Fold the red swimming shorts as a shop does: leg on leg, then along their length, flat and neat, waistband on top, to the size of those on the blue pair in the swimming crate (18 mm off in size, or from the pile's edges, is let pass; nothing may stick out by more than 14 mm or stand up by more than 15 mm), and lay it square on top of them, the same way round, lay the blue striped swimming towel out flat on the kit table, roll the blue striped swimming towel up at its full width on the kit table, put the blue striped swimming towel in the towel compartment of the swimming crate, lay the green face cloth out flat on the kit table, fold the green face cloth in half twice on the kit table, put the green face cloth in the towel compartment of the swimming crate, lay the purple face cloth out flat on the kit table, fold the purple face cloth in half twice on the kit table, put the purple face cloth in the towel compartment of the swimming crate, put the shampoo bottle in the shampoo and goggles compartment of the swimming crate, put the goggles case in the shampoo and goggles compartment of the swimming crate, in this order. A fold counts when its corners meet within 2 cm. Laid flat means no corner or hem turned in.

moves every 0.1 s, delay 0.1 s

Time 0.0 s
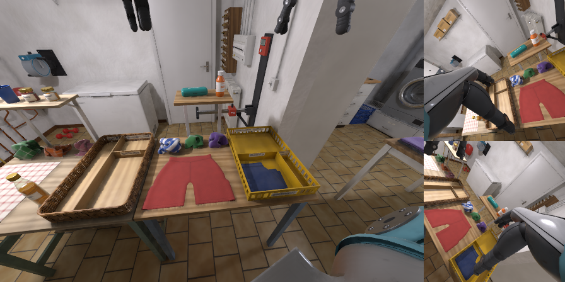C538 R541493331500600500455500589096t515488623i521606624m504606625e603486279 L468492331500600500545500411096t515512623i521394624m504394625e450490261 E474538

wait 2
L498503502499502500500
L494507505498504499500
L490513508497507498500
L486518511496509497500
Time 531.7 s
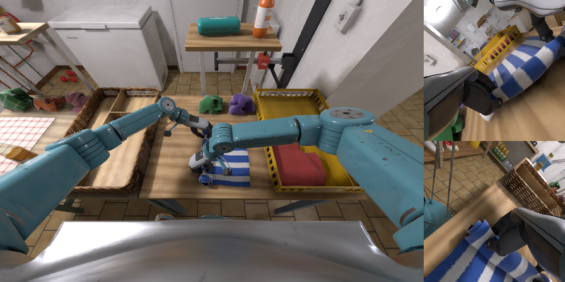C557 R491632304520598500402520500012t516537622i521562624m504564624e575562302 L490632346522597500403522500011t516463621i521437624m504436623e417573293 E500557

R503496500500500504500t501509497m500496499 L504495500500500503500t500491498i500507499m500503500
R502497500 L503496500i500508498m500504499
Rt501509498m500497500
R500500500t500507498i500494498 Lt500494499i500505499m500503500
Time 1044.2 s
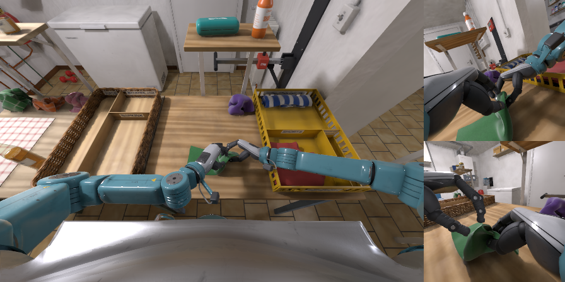C557 R514627316426564482462482591005t516538622i521558625m505559624e614569271 L509613309549583526478540411020t515471624i521436625m504436625e406587272 E500557

L481480499494505503500
L476485499496504503500e474474505
R499499500502497498500 L470489499497504502500t500501500i500499500m500499500e468472498
R498498500505493496500 L463492499497504502500e462470489
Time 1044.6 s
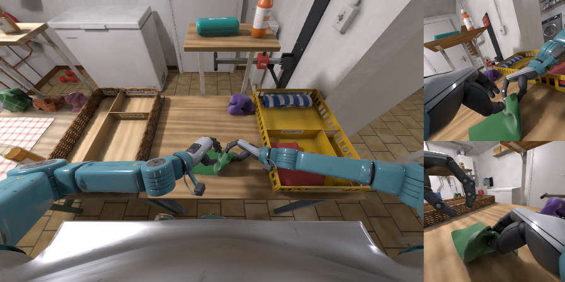C557 R514627316426564482462482591005t516539623i520558625m505558624e614569271 L501606308546587515470532410021t515471624i521435626m504435625e398578276 E500557

R497497502507490494500 L457493500498503502500e458466482
R497495502507488492500 L452493500498503502500
R496494502507488492500 L448494499497504502500t500501500m500499500
R495493502507488493500 L446494500497504502500
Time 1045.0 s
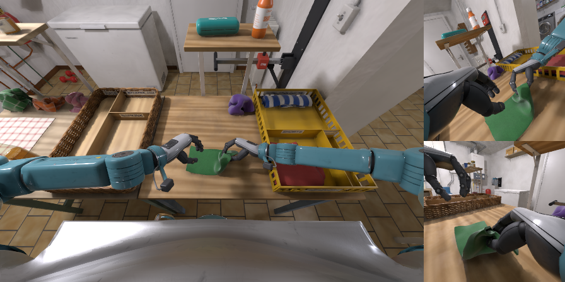C557 R513626317434572478449478583005t516539623i520558625m505558624e612562278 L483603307544589510465528411023t515472624i521434626m504434625e380563269 E500557

R495492502508488493500 L445495500498504503500i500499500
R494491502508488492500 L445497500498504503500
R493491502507489492500 L448498500497503502500
R493491502506489493500 L453498500497503502500
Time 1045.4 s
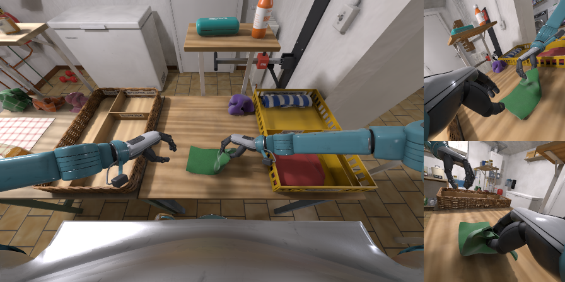C557 R512623317446581477433475570004t517539623i520557624m505558624e608552288 L460601306541591504458523412024t515473624i521433626m504433626e367544251 E500557

R494491502506490494500 L458499501498503501500
R495492502505491495500 L463500502499503501500
R495493501505492495500 L466500502
R496494501505493495500 L467500502500502500500
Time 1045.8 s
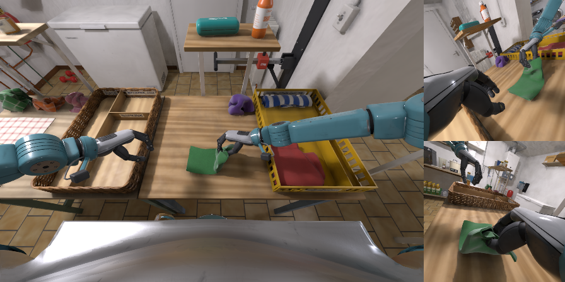C557 R509620318457587477421476557004t517538623i520557624m505558624e603542295 L441600306540592500455520413024t515473624i521433626m504433626e364534238 E500557

R495493501505492494500 L466501502500503500500
R494492502506490493500 L468500502500504500500
R493491502507488493500t499511496 L479499501
R494492502507488493500 L492500500
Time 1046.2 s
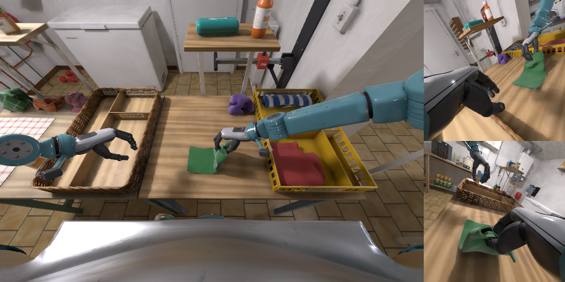C557 R507617319469593480412479543004t517538623i520557624m505558624e594530301 L426600307540592499451520415024t515473624i521433626m504433626e363530232 E500557

R495493501507488493500
R496494501508488492500 L500500500
R496496500508488492500
R497497499507489493500
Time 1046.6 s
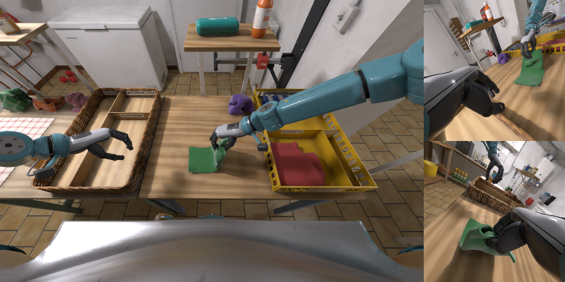C557 R506614320480597486405484526004t518538623i520557624m505558623e587523304 L425600307540592499451520415024t515473624i521433626m504433626e363530231 E500557

R498498500505492495500
hold
R500500500
hold
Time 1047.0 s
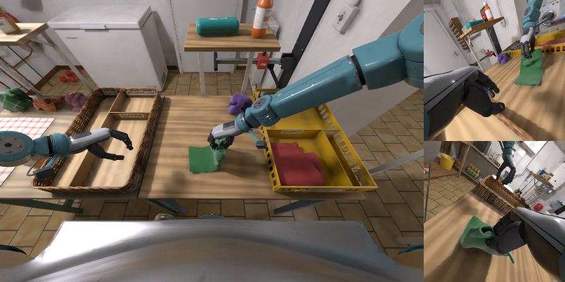C557 R505614320489599491402490514004t518538623i520557624m505558623e581517305 L425600307540592499451520415024t515473624i521433626m504433626e363530231 E500557

hold
hold
R506504500501501504500
R512507500502501508500
R516510500503501509500
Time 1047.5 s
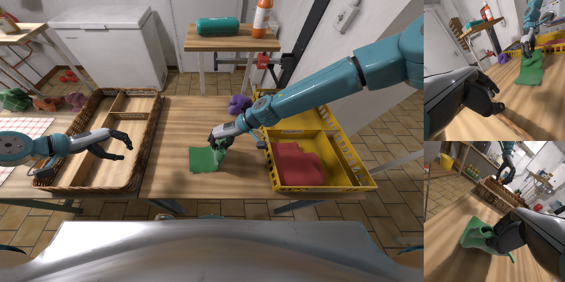C557 R506614320487599492402488515004t518538623i520557624m505558623e584519305 L425600307540592499451520415024t515473624i521433626m504433626e364530231 E500557

R515510500503501509500
R514510499503500509500
R513511500503500509500
R513513500503501509500
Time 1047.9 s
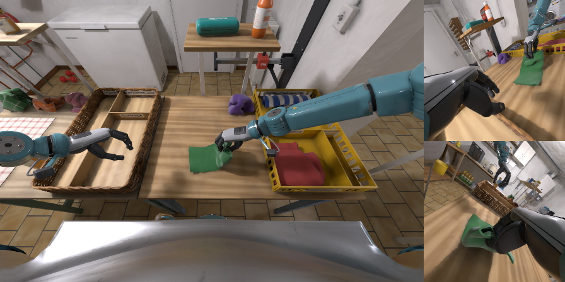C557 R512618320473596496405474515004t518539623i520557624m505558624e598532299 L425600307540592499451520415024t515473624i521433626m504433626e363530231 E500557

R513514500503501508500
R513515499504500507500
R512516499504500506500
R511516499503501506500
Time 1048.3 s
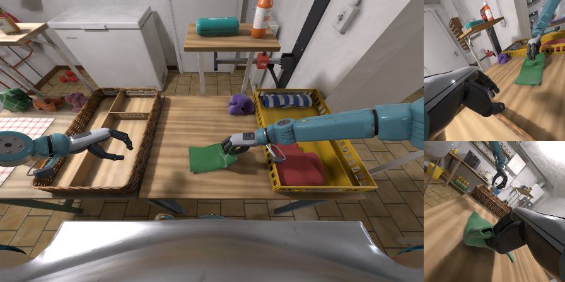C557 R517624320462593501408463514004t518539623i520557624m505558624e606545292 L425600307540592499451520415024t515473624i521433626m504433626e363530231 E500557

R510514500503501507500
R508511499504500507500
R506508499504500506500
R503504500502501504500
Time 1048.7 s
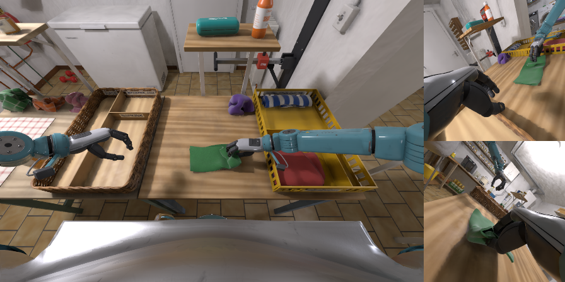C557 R521630320454588505412453512004t518539623i520557624m505558624e610555285 L425600307540592499451520415024t515473624i521433626m504433626e363530231 E500557

hold
hold
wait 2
R499499499
R498499499
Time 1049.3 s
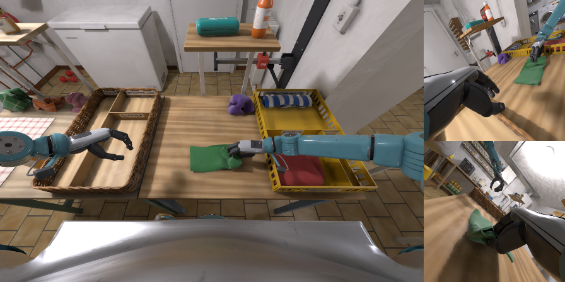C557 R521631320451587507414450512004t518539623i520558624m505558624e611558283 L425600307540592499451520415024t515473624i521433626m504433626e363530231 E500557

R498498499t499509497
R498498499m500497500
R498499500t498505498i501496499m500499500
R497499500t498497500i501501500m500502500
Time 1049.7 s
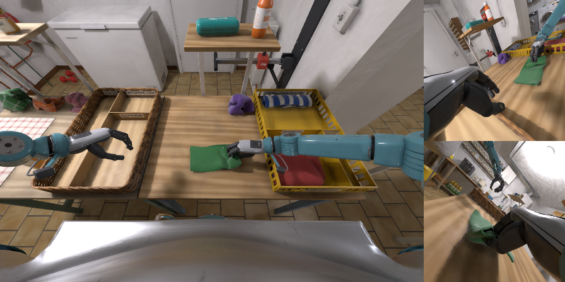C557 R521630319451587507414450512004t518539623i520558624m504558624e611557283 L425600307540592499451520415024t515473624i521433626m504433626e363530231 E500557

R497498500t497489502i501508501m500508501
R497498500t497492502i500505501m500505501
R497499500t498488501i500509501m500508501
R497499501t499497500i500502500m500502500
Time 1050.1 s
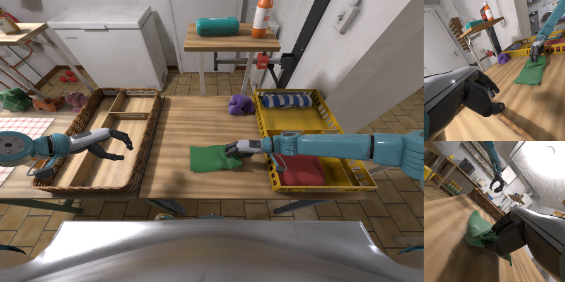C557 R520629319451587507414450512017t515531624i521563625m504564625e611557283 L425600307540592499451520415024t515473624i521433626m504433626e363530231 E500557

R497499501t500493500i500506500m500506500
R497499501t500499500i500501500m500501500
R497499500t500494500i500506500m500506500
R498499500t500499500i500502500m500502500
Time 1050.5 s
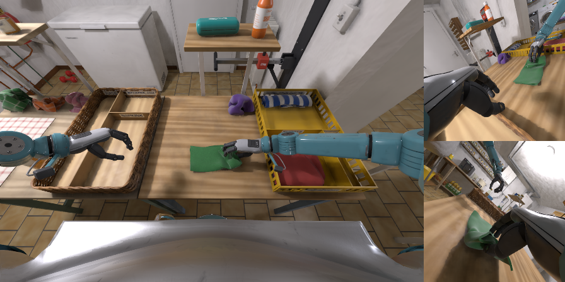C557 R518629320451587507414450512029t515525624i521569626m504569625e610557284 L425600307540592499451520415024t515473624i521433626m504433626e363530231 E500557

R498499501t500494500i500507500m500507500
Rt501493500i500507500m500507500
R499500500
hold
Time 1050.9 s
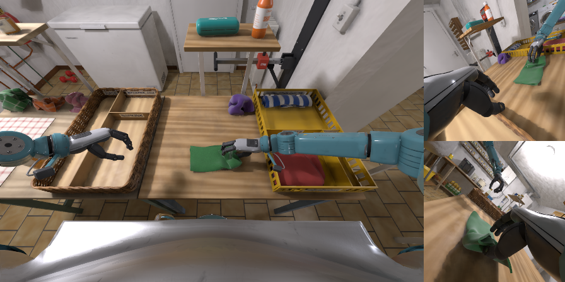C557 R517628320451587507414450512041t515519624i521575626m504576625e610557284 L425600307540592499451520415024t515473624i521433626m504433626e363530231 E500557

hold
Rt500499500
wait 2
R501503500500499497500t500499500i500501500m500501500
R502505501499499495500t500498500i500503500m500502500
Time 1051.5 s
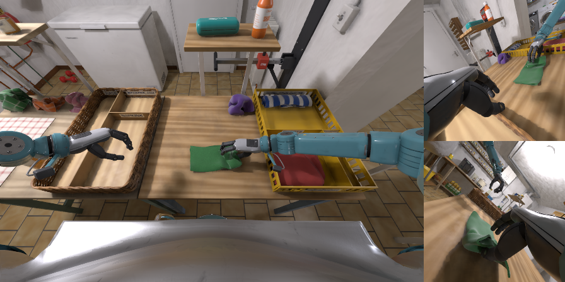C557 R517629320452587507413451512048t515515624i521578626m504579625e609557285 L425600307540592499451520415024t515473624i521433626m504433626e363530231 E500557

R502505502499500494500t500497500m500502500
R503506501499500494500m500502500
R504505500499500494500t500498500i500502500m500502500
R505503500499500493500t500498500m500502500
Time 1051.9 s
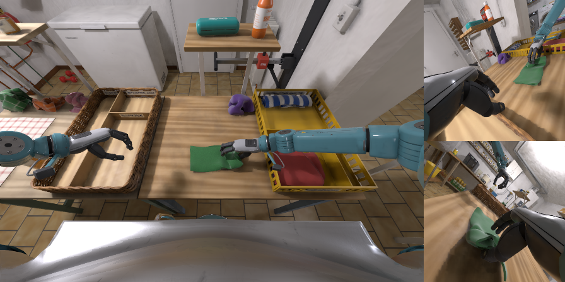C557 R519631320458591506410458512053t515513624i521581626m504581625e608554287 L425600307540592499451520415024t515473624i521433626m504433626e363530231 E500557

R506502500499500493500
R507501501499500494500i500501500m500501500
R509501500499500494500
R510501500499500494500t500499500i500501500m500501500
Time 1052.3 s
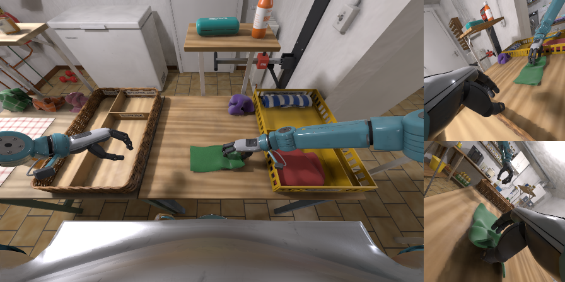C557 R522632320467594504407467513056t515511624i521582626m504582625e607549290 L425600307540592499451520415024t515473624i521433626m504433626e363530231 E500557

R510501500499500493500
R508500500499500494500
R507495501499500496500
R507489500500500497500
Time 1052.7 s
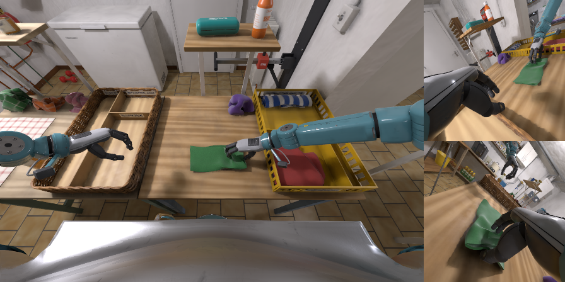C557 R526632320475597503404475513057t515511624i521583626m504583625e606543292 L425600307540592499451520415024t515473624i521433626m504433626e363530231 E500557

R507482500500500498500
R505479500499500498500
R504481500
R503485500500500498500
